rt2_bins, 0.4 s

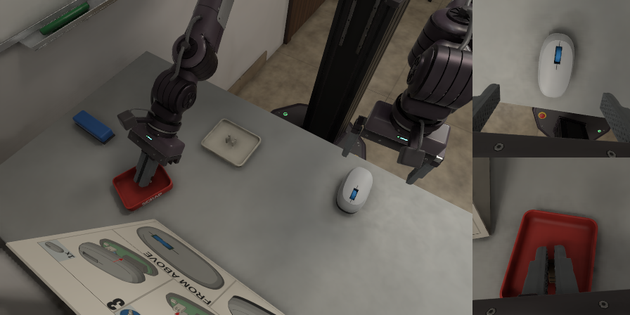R 672 -84 30, 67 4 -74, 5 -100 0, 7. L 368 274 126, 0 0 -100, 23 -97 0, 110. Camera 749 275 595, -38 -37 -85, -68 73 -1

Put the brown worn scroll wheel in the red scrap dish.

0 128 128 128 128 128 128 190 128 128 128 128 128 128 1
